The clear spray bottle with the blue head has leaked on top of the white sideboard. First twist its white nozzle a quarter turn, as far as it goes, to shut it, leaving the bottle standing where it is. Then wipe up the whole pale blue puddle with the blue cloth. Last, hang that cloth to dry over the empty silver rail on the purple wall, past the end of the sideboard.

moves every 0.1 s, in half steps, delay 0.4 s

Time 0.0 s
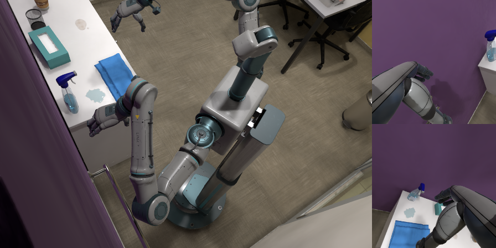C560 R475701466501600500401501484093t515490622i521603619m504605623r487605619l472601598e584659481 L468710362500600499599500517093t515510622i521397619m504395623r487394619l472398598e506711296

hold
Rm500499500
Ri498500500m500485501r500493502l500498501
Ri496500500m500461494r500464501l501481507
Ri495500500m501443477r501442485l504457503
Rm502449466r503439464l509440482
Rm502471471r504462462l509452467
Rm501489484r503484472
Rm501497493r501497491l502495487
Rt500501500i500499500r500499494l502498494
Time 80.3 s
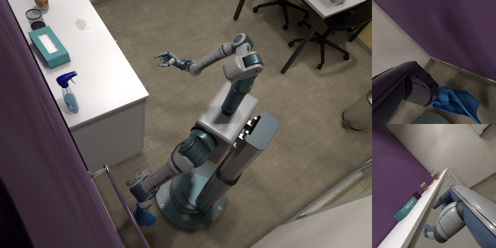C560 R509813528408506461461492591023t516519622i515576623m506536586r491531579l482532570e615748514 L499918340500600500485500599001t515453621i520438623m504436622r487441619l472439608e499792332

R500486500e500486500 L500486500e500486500
L500492500e500492497
hold
hold
hold
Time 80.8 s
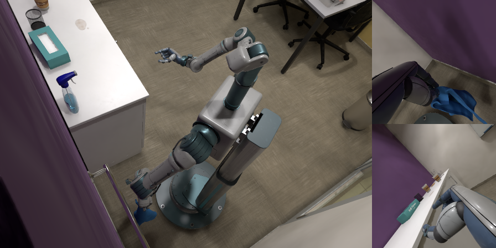C560 R510804528408506461460492591023t516519622i515576623m506536586r491531579l482532570e614739514 L500909340500600500485500599001t515453621i520438623m504436622r487441619l472439608e500783333

R500498500
hold
hold
hold
hold
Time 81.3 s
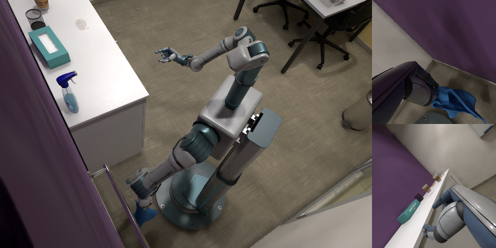C560 R510803528408506461460492591023t516519622i515576623m506536586r491531579l482532570e614738514 L500908340500600500485500599001t515453621i520438623m504436622r487441619l472439608e500783333

hold
hold
hold
hold
hold
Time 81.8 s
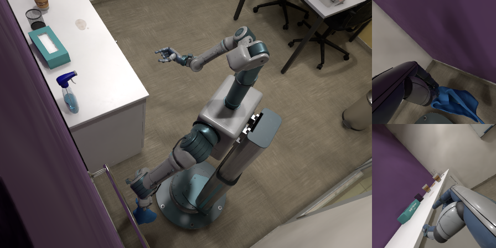C560 R510803528408506461460492591023t516519622i515576623m506536586r491531579l482532570e614738514 L500908340500600500485500599001t515453621i520438623m504436622r487441619l472439608e500782333

hold
hold
hold
hold
hold
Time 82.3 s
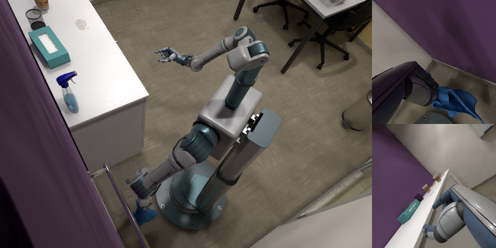C560 R510803528408506461460492591023t516519622i515576623m506536586r491531579l481532570e614738514 L500908340500600500485500599001t515453621i520438623m504436622r487441619l472439608e500782333

hold
hold
hold
hold
hold
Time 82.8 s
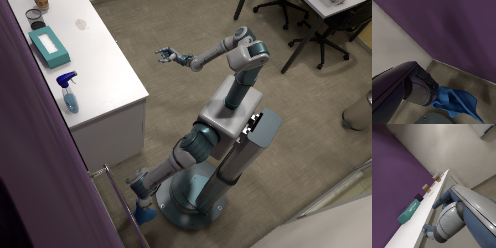C560 R510803528408506461460492591023t516519622i515576623m506536586r491531579l482532570e614738514 L500908340500600500485500599001t515453621i520438623m504436622r487441619l472439608e500782333

hold
hold
hold
hold
hold
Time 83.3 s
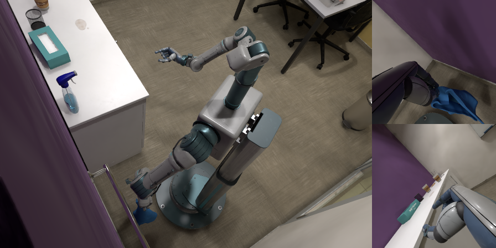C560 R510803528408506461460492591023t516519622i515576623m506536586r491531579l482532570e614738514 L500908340500600500485500599001t515453621i520438623m504436622r487441619l472439608e500782333

hold
hold
hold
hold
hold
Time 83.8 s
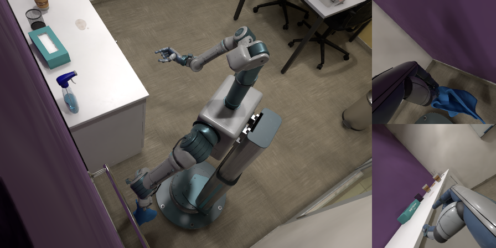C560 R510803528408506461460492591023t516519622i515576623m506536586r491531579l482532570e614738514 L500908340500600500485500599001t515453621i520438623m504436622r487441619l472439608e500782333

hold
hold
hold
hold
hold
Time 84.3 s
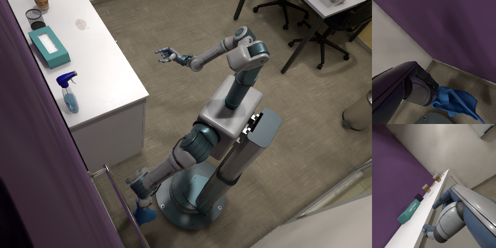C560 R510803528408506461460492591023t516519622i515576623m506536586r491531579l482532570e614738514 L500908340500600500485500599001t515453621i520438623m504436622r487441619l472439608e500782333

hold
hold
L508482491489502498500
L519462481478504497500
L527442470464508495500
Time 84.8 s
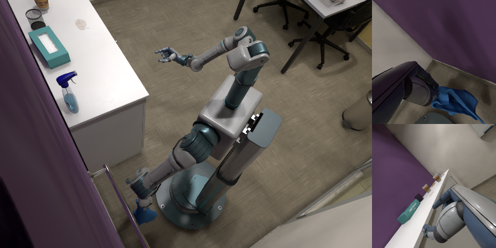C560 R510803528408506461460492591023t516519622i515576623m506536586r491531579l481532570e614738514 L500908340500600500485500599001t515453621i520438623m504436622r487441619l472439608e500782333

L534428462454514492500e495496504
L527416465451520491500e494496505
L521412467450526492500e492496506
L521412457451528494500r500501500e492496503
L526414444452528496500e494494502
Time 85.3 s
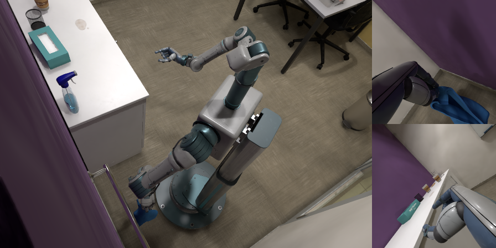C560 R510803528408506461460492591023t516519622i515576623m506536586r491531579l482532570e614738514 L504898334502598480490520598000t515452621i520438623m504436622r487441619l472439608e499781332

L527416435453530497500e492492503
L527416433454534499500e479490523
L533418433459536498500e469490553
L538418437462536496500e471496579
L541412438463536497500e479508603
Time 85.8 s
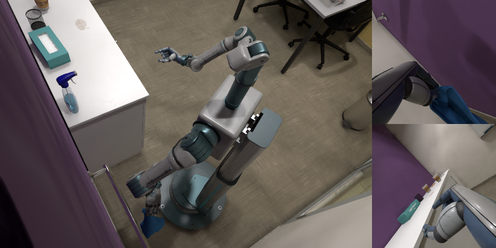C560 R510803528408506461460492591023t516519622i515576623m506536586r491531579l482532570e614738514 L510873321497580441514559580000t515452621i520437623m504436622r487442619l472439608e496779332

L536406438466536501500m501506498e495518608
L522398442466534505500e512522603
L513392443468534507500e524524589
L525394457472532503500e538532569
L543392468474530499500e553542558
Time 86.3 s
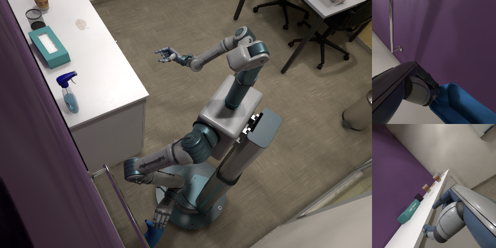C560 R510803528408506461460492591023t516519622i515576623m506536586r491531579l482532570e614738514 L519850303475558422537580547000t516451620i520437623m504436622r487442619l472439608e490777347

L539388481476532501500e562544556
L524380489477536502500
L512376493478536504500
L511378492481534504500
L520378487481532504500e580540501
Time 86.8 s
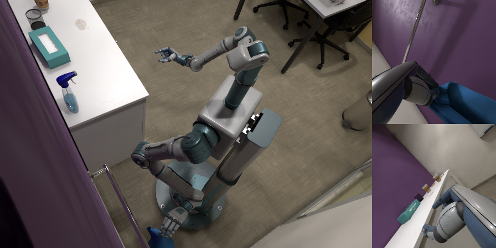C560 R510803528408506461460492591023t516519622i515576623m506536586r491531579l482532570e614738514 L526820292450538422545588514000t516451620i520437623m504437622r487442619l472439608e498784368

L527380485481528504500e582540479
L521378495482530503500e587538473
L512380509486534501500e590532471
L508378514487534500500e591526458
L510376510486532501500e586520439
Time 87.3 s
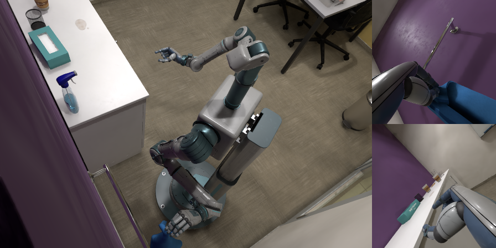C560 R510803528408506461460492591023t516519622i515576623m506536586r491531579l482532570e614738514 L530787290426524437543589484000t516451620i520437623m504437622r487442619l472439608e518795376

L511374502487530502500e580512416
L512376496488528504500e572502402
L506376505488530501500e570492396
L497378517489532498500
L493376520490532497500
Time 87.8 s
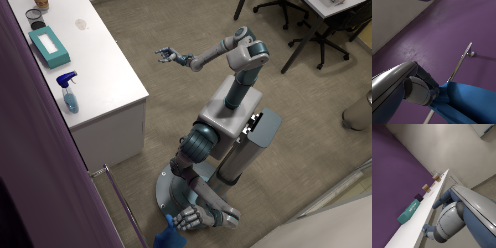C560 R510803528408506461460492591023t516519622i515576623m506536586r491531579l482532570e614738514 L532754292411517459535585461000t516451620i520438623m504437622r487442619l472439608e542803365

L491374514492530499500
L489376506491526502500
L487374502491524504500
L477378509494526502500
L467382519496528501500
